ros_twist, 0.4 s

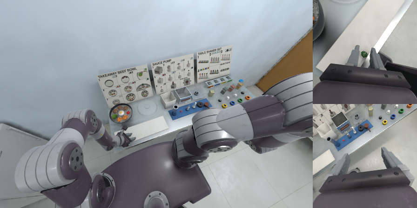R 102 -492 301, 58 -32 -75, -48 -88 1, 94. L 327 31 56, 24 -54 -81, -91 -41 0, 33. Base. Camera 6 -29 885, 52 -21 -83, -38 -92 0

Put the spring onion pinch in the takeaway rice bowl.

right_twist: {linear: {x: 0.000, y: 0.000, z: 0.000}, angular: {x: 0.00, y: 0.00, z: 0.00}}
right_gripper: {position: 0.094}
left_twist: {linear: {x: -0.002, y: -0.006, z: -0.057}, angular: {x: 0.00, y: 0.00, z: 0.00}}
left_gripper: {position: 0.033}
cmd_vel: {linear: {x: 0.000, y: 0.000}, angular: {z: 0.000}}
